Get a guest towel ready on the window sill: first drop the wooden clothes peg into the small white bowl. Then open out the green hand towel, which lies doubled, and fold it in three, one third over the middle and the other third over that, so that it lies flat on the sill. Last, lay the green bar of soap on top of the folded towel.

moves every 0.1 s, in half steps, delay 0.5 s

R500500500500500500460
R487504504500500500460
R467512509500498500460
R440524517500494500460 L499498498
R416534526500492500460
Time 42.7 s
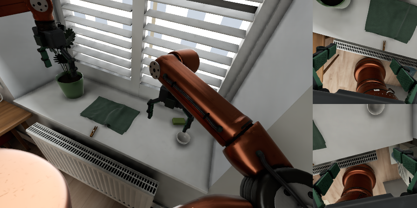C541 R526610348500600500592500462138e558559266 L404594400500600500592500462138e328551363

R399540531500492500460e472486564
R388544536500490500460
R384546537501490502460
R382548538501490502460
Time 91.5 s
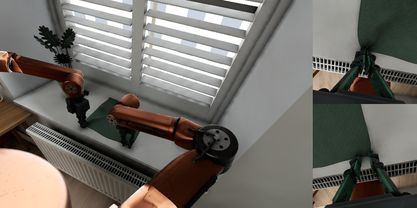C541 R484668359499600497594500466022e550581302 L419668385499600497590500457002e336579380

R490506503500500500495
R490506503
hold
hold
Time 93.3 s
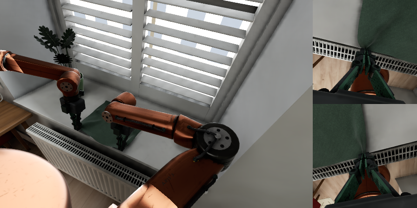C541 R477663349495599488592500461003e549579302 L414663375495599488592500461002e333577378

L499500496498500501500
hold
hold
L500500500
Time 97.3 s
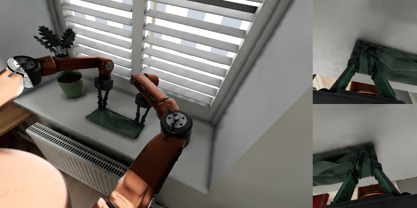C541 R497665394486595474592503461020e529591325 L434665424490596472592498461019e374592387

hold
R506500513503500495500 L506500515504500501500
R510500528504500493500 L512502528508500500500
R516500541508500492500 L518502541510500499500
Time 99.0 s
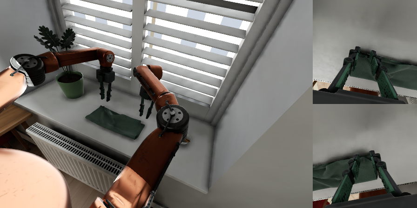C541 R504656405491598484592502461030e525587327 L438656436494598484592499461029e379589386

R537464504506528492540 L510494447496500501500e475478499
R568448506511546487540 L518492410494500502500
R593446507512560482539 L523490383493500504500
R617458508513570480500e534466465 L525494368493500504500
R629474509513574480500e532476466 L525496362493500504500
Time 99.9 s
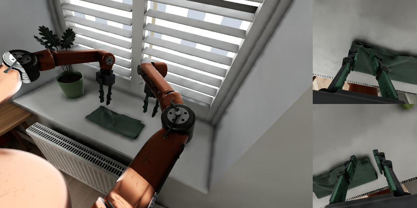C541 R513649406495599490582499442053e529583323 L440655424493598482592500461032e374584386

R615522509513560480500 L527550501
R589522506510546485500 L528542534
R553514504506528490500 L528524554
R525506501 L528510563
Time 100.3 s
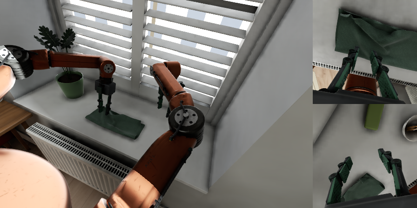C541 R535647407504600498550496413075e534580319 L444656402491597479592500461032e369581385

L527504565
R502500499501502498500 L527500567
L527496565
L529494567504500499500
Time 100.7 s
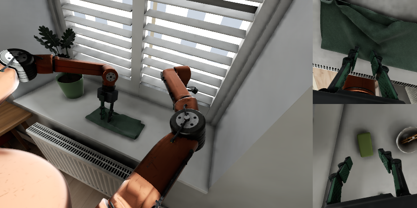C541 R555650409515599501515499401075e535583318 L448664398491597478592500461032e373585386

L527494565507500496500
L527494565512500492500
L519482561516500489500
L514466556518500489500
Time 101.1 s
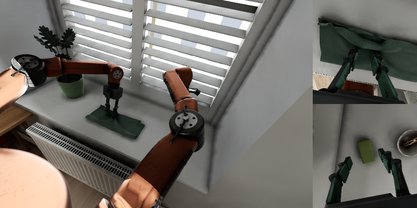C541 R558651409517599502510500400075e535584319 L453665409491597477592500461032e382589386

L505450540516500491500
L499444525512500492500
L496456509
hold
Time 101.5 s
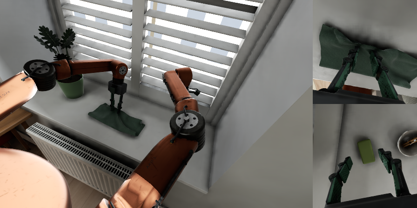C541 R558651409518598502509500400075e536584318 L458664420493597479592499461032e391593384

hold
hold
hold
hold
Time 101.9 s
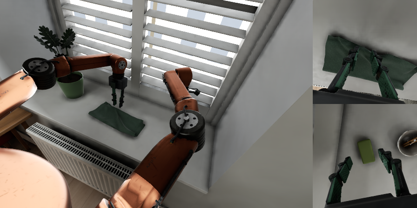C541 R558651409518598502509500400075e536584318 L459658427498599487592497461032e391589384

L498498501
R500500500
R502516499
R502534499
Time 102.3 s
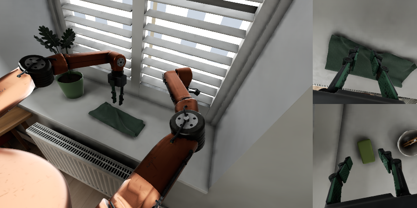C541 R558651409518598502509500400075e536584318 L459655428499599489592497461032e389588384

R504554499e506520498
R504566499e506524500 Le502492499
R505562496
R503552497
R503532497
hold
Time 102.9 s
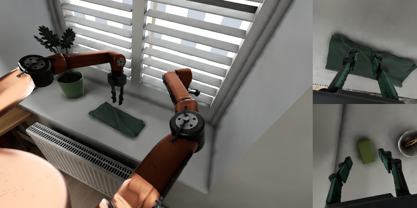C541 R558653409518598502509500400075e536585319 L459655428499599489592497461032e389588384

R500504500
hold
hold
hold
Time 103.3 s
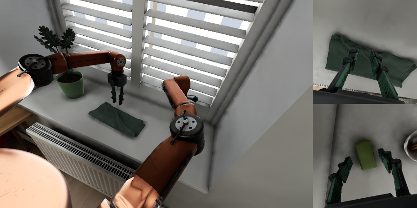C541 R559664409518598502509500400075e537589319 L459655428499599489592497461032e389587384

R500498500500500500465
hold
hold
hold
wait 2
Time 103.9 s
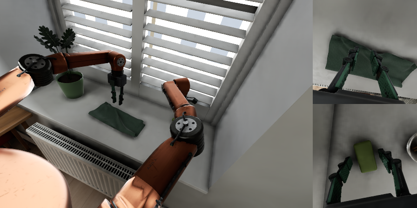C541 R559666409517598502509500400075e537590319 L459655428499599489592497461032e389586384

hold
hold
R499492498500500500495
R499478498
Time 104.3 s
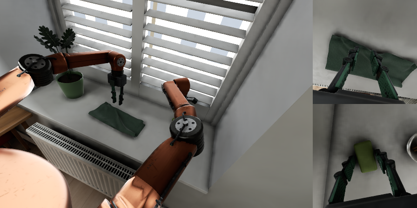C541 R559666409517598502509500400053e537590319 L459655428499599489592497461032e389586384

R499458498
R500438500
R500440500
R499460498
hold
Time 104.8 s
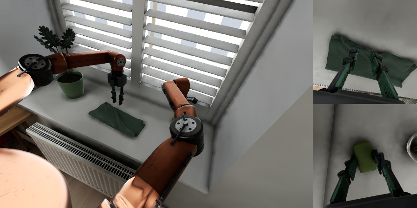C541 R559666409517598502509500400044e537590319 L459655428499599489592497461032e389586384

hold
hold
hold
hold
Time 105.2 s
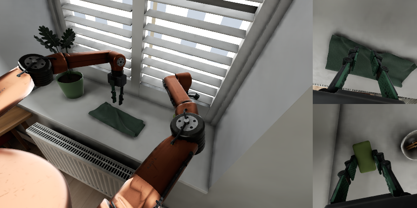C541 R559657409517598502509500400044e537587318 L459655428499599489592497461032e389586384

R483482499500504500500 L488480495
R464466498500508500500 L472462489
R432450496500514500500e489462497 L447442482502500499500
R407444495500518500500e484458501 L424434474
R384458495500520500500e478458504 L403442465504500501500
R374474494500520500500e477468508 L387454459504500501500
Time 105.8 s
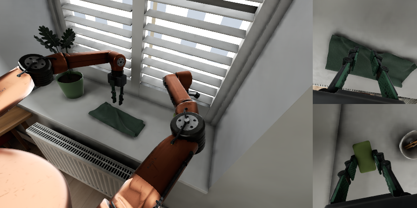C541 R559656409517598502509500400044e536586318 L459655428499599489592497461032e389586384

R367488492499520502500e472474512 L379466455504500501500
R365492493499522502500 L377470454504500501500
R363496493499522502500 L377472454504500501500
R363496493500522500500 L377474454504498499500
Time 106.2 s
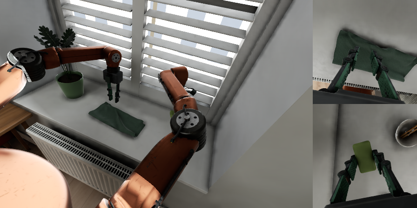C541 R550650408518598501503500400044e535581318 L452647426499599490592497461032e380580384

R363500493500520500500e453482524 L377474454504498501500
R365498493500520500500 L377474454504500501500
R365496493501520502500 L381472455504500501500
R362498491501520502500 L386476457504500501500
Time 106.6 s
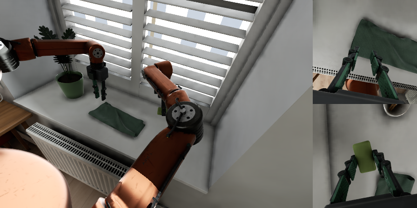C541 R529646408517598499491500400044e531577320 L433641419499600494592498461032e357573382

R365504493500520500500 L405480465
R365510493500522500500e428498533 L426484473502500501500
R367524494500522500500e424504534 L455490482
R374540494501522502500e426512533 Le484494486
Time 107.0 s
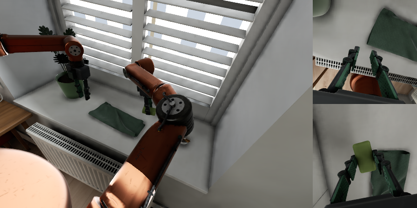C541 R506646407517598497479500402044e523574324 L413637412500600497592499461032e334570376

R390560494501520502500 L493498496
R412572496501516502500
R441572496501510502500
R468562497500506500500
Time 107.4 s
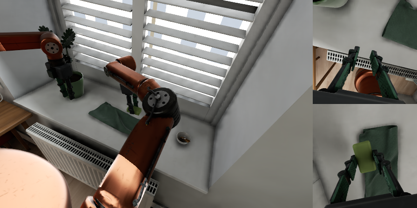C541 R484647406517598495467500405044e513573329 L397633406500600500592500461032e318570368

R487540498
hold
hold
hold
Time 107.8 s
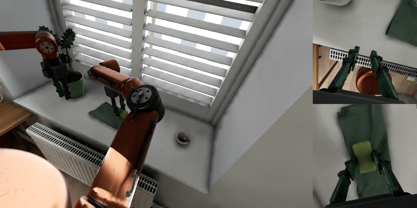C541 R465655405516598493456500410044e502577335 L394633405500600500592500461032e316569366

hold
R500498500500500500515
hold
hold
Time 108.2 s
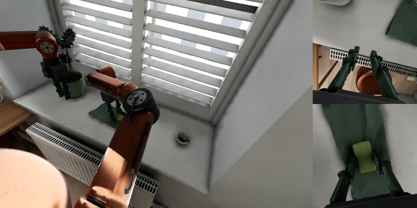C541 R461664405516598492454500411044e499581337 L394633405500600500592500461032e316569366

hold
hold
hold
R501498498500500500510
hold
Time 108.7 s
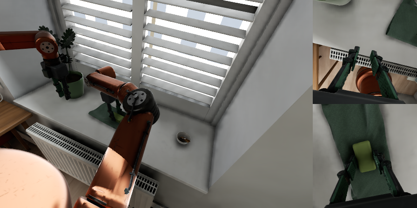C541 R461664405516598492454500411049e499581337 L394633405500600500592500461032e316569366

R501486498
R500466500
R501438498e503464487
R505410495e502452485
R521402478e522440475
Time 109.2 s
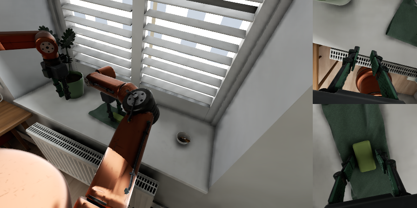C541 R461664405516598492454500411059e499581337 L394633405500600500592500461032e316569366

R542408457
R562428434500500500500
R575442420
R581450413
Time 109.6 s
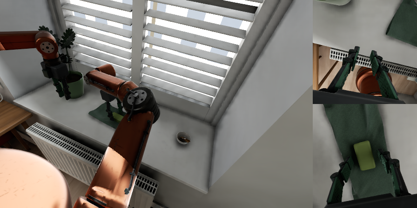C541 R461660405516598492454500411069e499579336 L394633405500600500592500461032e316569366

R583456410e598458427
R583458412e591464424
R582460414e584468422
R572466424e571474428
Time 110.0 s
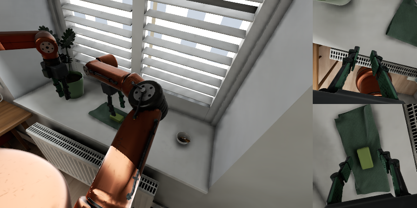C541 R466645399516598493454501411069e506569330 L394633405500600500592500461032e316569366

R557472438
R540480458
hold
hold
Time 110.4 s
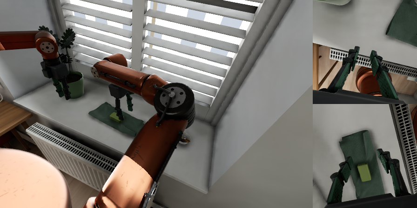C541 R480637385515599494454501411069e523562318 L394633405500600500592500461032e316569366

hold
hold
hold
hold
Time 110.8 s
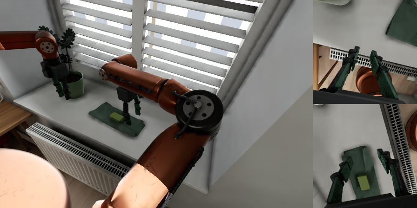C541 R490632374515599493454501411069e534558308 L394633405500600500592500461032e316569366

hold
hold
hold
R499498498
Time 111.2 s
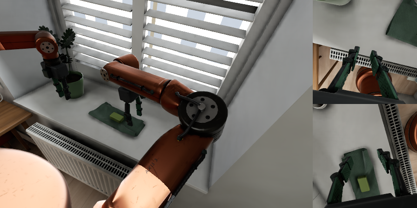C541 R491632373515599493454500411069e534558307 L394633405500600500592500461032e316569366

hold
hold
hold
hold
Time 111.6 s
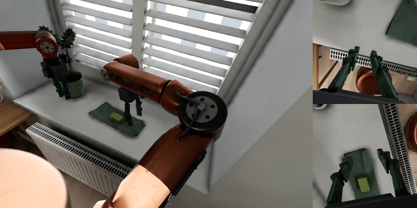C541 R491632373516598492454500411069e534558307 L394633405500600500592500461032e316569366

hold
hold
hold
hold
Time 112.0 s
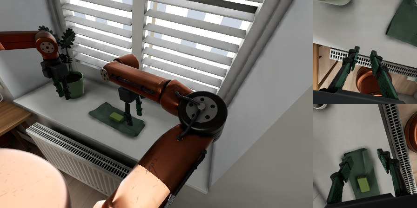C541 R491632373516598492454500411069e534558307 L394633405500600500592500461032e316569366

done
